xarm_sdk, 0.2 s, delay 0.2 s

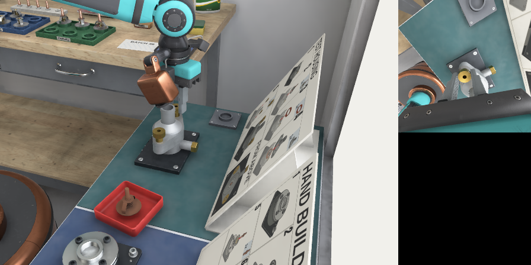R 618 345 96, 0 0 -100, 100 -7 0, 27. Camera 1038 -320 569, -39 72 -57, 87 49 3
arm.set_servo_cartesian([617.9, 344.6, 95.8, 179.7, 0.0, 86.2])
arm.set_gripper_position(207)

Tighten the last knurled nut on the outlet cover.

arm.set_servo_cartesian([617.1, 343.9, 96.3, 179.8, 0.1, 85.7])
arm.set_gripper_position(307)
